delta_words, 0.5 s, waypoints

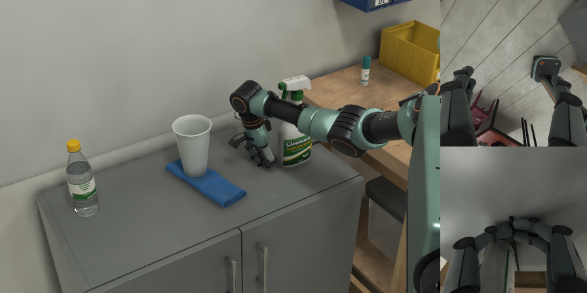R 94 977 1321, 21 98 7, -49 4 87, 1, tips 0 -11 130, 12 7 130, -12 7 130. L -145 519 150, 0 100 0, 26 0 97, 126, tips 0 75 145, 12 -74 147, -12 -74 147. Camera 979, -2 57 82, 100 3 0

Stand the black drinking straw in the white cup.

R left 16 up 1 near 8 tipaway 1 close 1t500505497i500498499m500497499 L right 0
